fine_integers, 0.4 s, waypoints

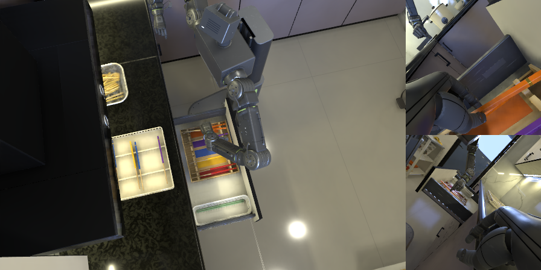R 203 -392 217, 9 33 -94, 25 91 34, 1, tips 19 27 105, 18 52 106, 4 29 64, -7 28 54, -17 30 50. L 213 173 73, -3 -17 -98, 18 97 -18, 0, tips 15 -32 104, 18 -47 106, 5 -29 64, -8 -28 55, -17 -30 49. Base. Camera 508 748 1847, -14 -30 -94, -90 44 -1
20261,-39154,21747,4058,30205,5359,110,1920,2670,10454,1780,5214,10551,440,2866,6445,-739,2800,5439,-1684,2962,4951,21294,17325,7333,-2871,-31010,2738,0,1530,-3162,10441,1772,-4718,10574,451,-2886,6420,-764,-2800,5503,-1697,-2970,4942,0,0,0

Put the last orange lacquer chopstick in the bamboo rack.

20249,-39142,21759,4051,30195,5362,92,1912,2688,10451,1755,5246,10551,439,2866,6436,-750,2816,5489,-1627,2939,4983,21113,16691,5305,-3505,-30882,2752,0,1667,-3807,10193,1725,-4068,10348,451,-2884,6411,-832,-2838,5524,-1658,-2977,4931,-5,-6,-2
